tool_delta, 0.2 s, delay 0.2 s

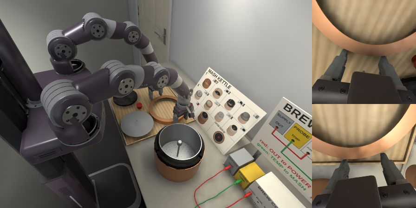R 150 777 657, 0 100 -1, 83 0 56, 70. L 0 778 877, 0 100 -1, -83 -1 -56, 70. Base. Camera 819, 0 70 72, 100 0 0

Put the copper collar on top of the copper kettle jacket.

R507500508499500500500 L508501507501500500500
